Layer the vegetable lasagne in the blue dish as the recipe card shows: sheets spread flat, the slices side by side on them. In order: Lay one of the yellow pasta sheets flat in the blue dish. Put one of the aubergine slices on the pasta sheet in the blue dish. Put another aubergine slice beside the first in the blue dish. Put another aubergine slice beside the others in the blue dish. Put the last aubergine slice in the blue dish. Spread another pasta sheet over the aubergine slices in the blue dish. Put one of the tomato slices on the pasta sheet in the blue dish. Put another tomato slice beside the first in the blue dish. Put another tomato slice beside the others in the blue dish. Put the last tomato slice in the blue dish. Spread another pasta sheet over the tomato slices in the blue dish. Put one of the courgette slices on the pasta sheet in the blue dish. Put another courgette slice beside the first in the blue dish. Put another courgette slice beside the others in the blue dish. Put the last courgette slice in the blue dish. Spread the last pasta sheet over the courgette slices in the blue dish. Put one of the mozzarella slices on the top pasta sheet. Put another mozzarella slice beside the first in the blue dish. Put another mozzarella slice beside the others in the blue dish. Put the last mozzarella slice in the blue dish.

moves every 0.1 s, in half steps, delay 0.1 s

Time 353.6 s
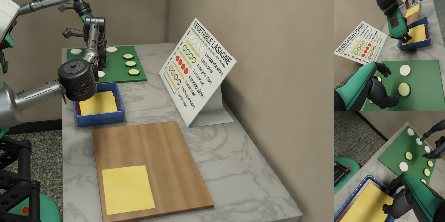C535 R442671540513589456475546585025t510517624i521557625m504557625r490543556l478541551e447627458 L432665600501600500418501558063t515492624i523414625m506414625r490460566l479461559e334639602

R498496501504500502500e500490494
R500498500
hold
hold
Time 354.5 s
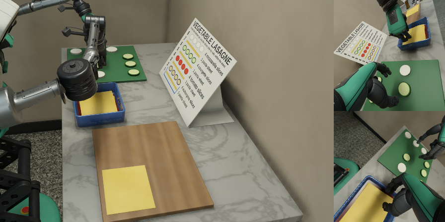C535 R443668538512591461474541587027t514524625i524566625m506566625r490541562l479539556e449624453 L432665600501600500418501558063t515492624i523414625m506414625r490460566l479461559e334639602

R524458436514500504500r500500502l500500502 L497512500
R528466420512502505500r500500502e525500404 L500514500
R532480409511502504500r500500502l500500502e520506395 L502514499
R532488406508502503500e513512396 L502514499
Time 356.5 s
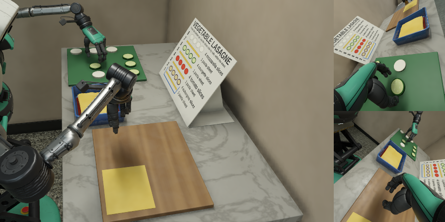C535 R475665451505598483477518596027t515525625i524568625m506568625r490541566l479539560e434637373 L432680600501600500418501558063t515492624i523414625m506414625r490460566l479461559e331638602

R537528412 L500516500
R534538414500500500500 L500512500
R524546431 L500512500
R513546448 L499510498
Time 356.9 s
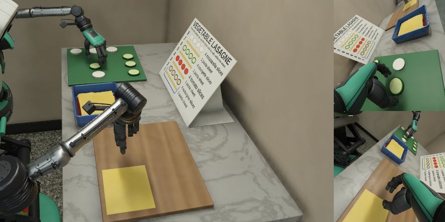C535 R481670436504598483478517596027t515525625i524568625m506568625r490541566l479539560e429639368 L432682600501600500418501558063t515492624i523414625m506414625r490460566l479461559e331638602

R507536465500500500500 L497508500
R504524478 L497506500
R501512489
hold
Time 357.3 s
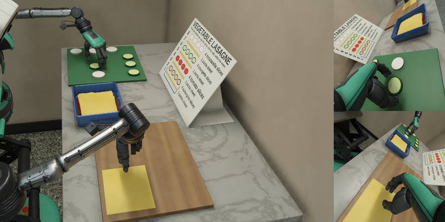C535 R483677428504599484478517596027t515525625i524568625m506568625r490541566l479539560e425640365 L431684600501600500418501558063t515492624i523414625m506414625r490460566l479461559e331638602

hold
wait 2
L500500500
L501504502
L501510502
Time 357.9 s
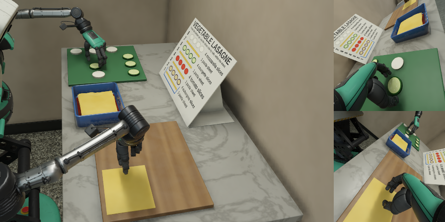C535 R483678427504599483478517596027t515525625i524568625m506568625r490541566l479539560e424640365 L431684600501600500418501558063t515492624i523414625m506414625r490460566l479461559e331638602

L500512500
L500510500
L500506500
L500504500
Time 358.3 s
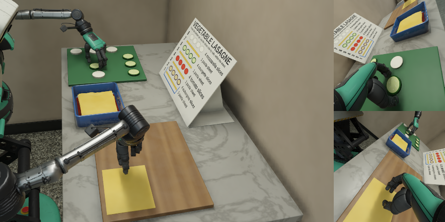C535 R483678427504599483478517596027t515525625i524568625m506568625r490541566l479539560e424640365 L432686600501600500418501558063t515492624i523414625m506414625r490460566l479461559e331639602

L500504500
L500504500
L500506500
hold
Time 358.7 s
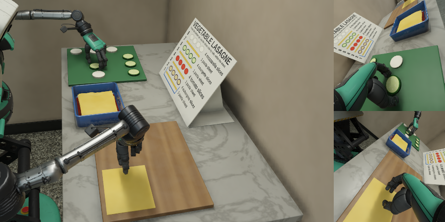C535 R483678427504599483478517596027t515525625i524568625m506568625r490541566l479539560e424640365 L432688600501600500418501558063t515492624i523414625m506414625r490460566l479461559e331639602

L500502500
L500500500
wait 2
Lt500494500i500506500m500505500
hold
Lt500494500i500505500m500505500
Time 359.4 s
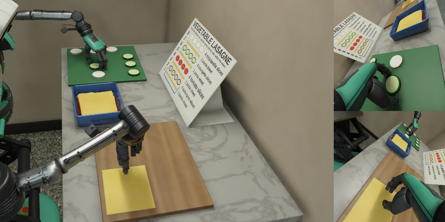C535 R483678427504599483478517596027t515525625i524568625m506568625r490541566l479539560e424640365 L432688600501600500418501558061t515491624i523415625m506415625r490460566l479461559e331639602

Lt500495500i500505500m500505500
Lt500496500i500505500m500505500
Lt500501500i501500500m500505500
Li500499500m500501500
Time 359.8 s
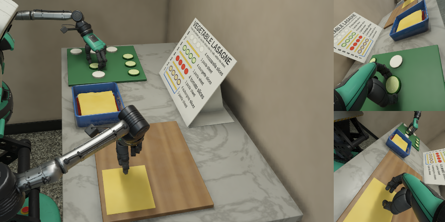C535 R483678427504599483478517596027t515525625i524568625m506568625r490541566l479539560e424640365 L432688600501600500418501558049t515487624i524421625m506423625r490460566l479461559e331639602

Lt501495500i500502500m500501500r500500499
Lt501493500r500500497l500500498
Li500503500
Lm500502500r500500497l500500497
L500498500i499504500r500500497
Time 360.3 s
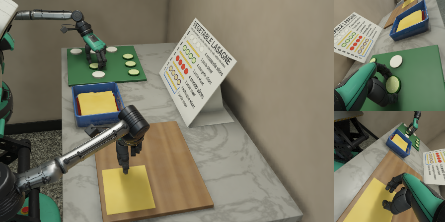C535 R483678427504599483478517596027t515525625i524568625m506568625r490541566l479539560e424640365 L432688600501600500418501558048t515486624i524421625m506423625r490460563l479461557e331639602

L500490500m500503499r500499498l501499498
L499478498r500499498
L499458496
L499440496
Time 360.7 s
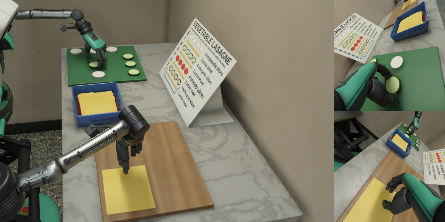C535 R483678427504599483478517596027t515525625i524568625m506568625r490541566l479539560e424640365 L432684600501600500418501558048t515486624i523422626m506424625r490459561l479460555e331638602

L501426492
L507424483
L514438458t499494500i500502500m500501500r500499499l500500499
L521458433
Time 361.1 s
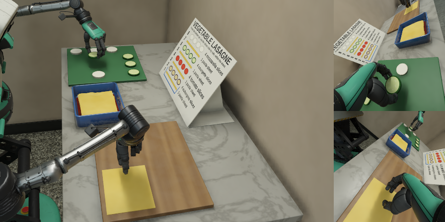C535 R483678427504599483478517596027t515525625i524568625m506568625r490541566l479539560e424640365 L433670596501600500418501558048t515486625i523422626m506424625r490459560l479460555e333638602

R502500499 L525478417
L527490413500502500500
L526496411
L527496410
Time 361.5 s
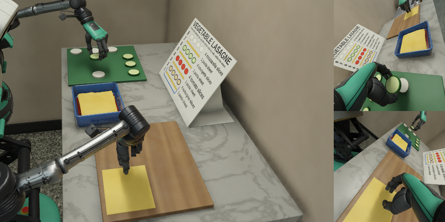C535 R484678427504599483478517596027t515525625i524568625m506568625r490541566l479539560e424640365 L437667581501600501419500558047t514485625i524422626m506423625r490459560l479460554e338640603

L527498410
L527498410
L526500411e554510501
L523500411e557508498
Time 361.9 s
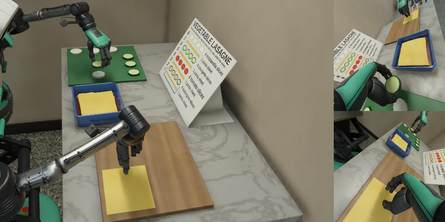C535 R484678427504599483478517596027t515525625i524568625m506568625r490541566l479539560e425640365 L443667563501600501419500559047t514485625i524422626m506423625r490459560l479460554e347643604

L521502412500502500500e560510496
L523500411e564512492
L525502410t501495499i500503499m500503499e570510486
L526502408e575510482
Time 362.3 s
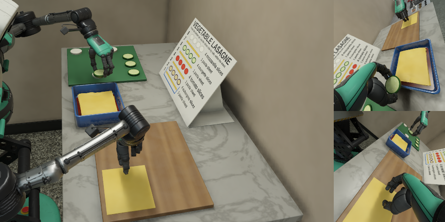C535 R484678427504599483478517596027t515525625i524568625m506568625r490541566l479539560e424640365 L448667545500600501419500559047t514485625i524422626m506423625r490459560l479460554e360645603

L525500410e577508478
L526498411499502498500e578506474
L529496411
L530504416
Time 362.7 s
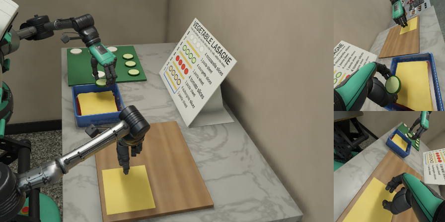C535 R484678427504599483478517596027t515525625i524568625m506568625r490541566l479539560e425641365 L453667527501600500420500560047t515485624i524422625m506424625r490459560l479460554e375647599

L526524424
L521546439
L511560464
L502560485
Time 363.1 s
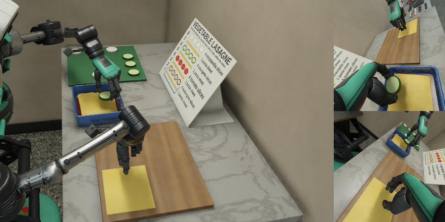C535 R484678427504599483478517596027t515525625i524568625m506568625r490541566l479539560e425641365 L458673512501600500420500560047t515485624i524422625m506424625r490459560l479460554e388649592

L499548496
L497532497
L499514498
L500504500500500500500
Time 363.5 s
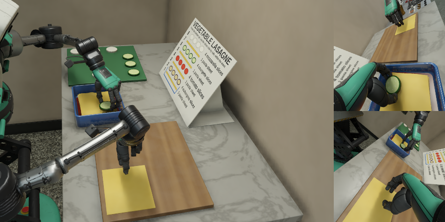C535 R484678427504599483478517596027t515525625i524568625m506568625r490541566l479539560e425641365 L458682511501600500420501560047t515485624i524422625m506424625r490459560l479460554e388654591

hold
L498500501
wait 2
L500502500
L500504500
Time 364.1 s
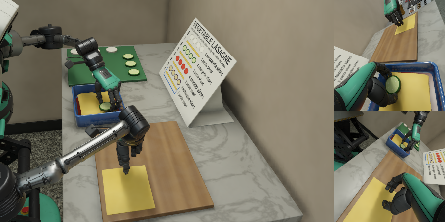C535 R484678427504599483478517596027t515525625i524568625m506568625r490541566l479539560e425641365 L458682511501600500420501560047t515485624i524422625m506424625r490459560l479460554e388654591

L500506503
L500504503
L501506502
L501506502
